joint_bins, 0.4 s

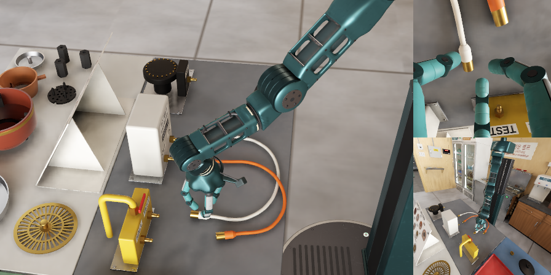R joints -31 42 35 -12 -109 -18, 485 219 880, 9 6 -99, 64 76 10, 34, tips 0 -39 153, 16 9 153, -16 9 153. Torso joints 807. Base. Camera 363 1191 2070, 8 -72 -69, -100 -8 -3

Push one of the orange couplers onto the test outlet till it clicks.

111 114 151 105 130 98 58 128 128 128 128 128 128 128 128 128 128 128 128 128
